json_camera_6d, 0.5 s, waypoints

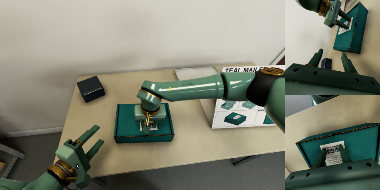R 28 129 568, 0 64 77, -100 3 -2, 40. L -156 143 455, 43 -48 77, 6 86 50, 60. Base. Head 0 50. Camera 610, 0 -64 -77
{"right": {"position": [0.028, 0.129, 0.568], "rotation": [0.042, 0.767, -0.640, -0.999, 0.034, -0.024], "gripper": 0.040}, "left": {"position": [-0.156, 0.143, 0.455], "rotation": [0.902, 0.169, -0.398, 0.060, 0.863, 0.502], "gripper": 0.060}, "base": [0.000, 0.000, 0.000], "head": [0.001, 0.873]}

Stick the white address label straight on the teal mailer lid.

{"right": {"position": [0.027, 0.132, 0.571], "rotation": [0.042, 0.767, -0.640, -0.999, 0.034, -0.025], "gripper": 0.040}, "left": {"position": [-0.156, 0.142, 0.455], "rotation": [0.902, 0.169, -0.398, 0.060, 0.863, 0.501], "gripper": 0.060}, "base": [0.000, 0.000, 0.000], "head": [0.001, 0.873]}
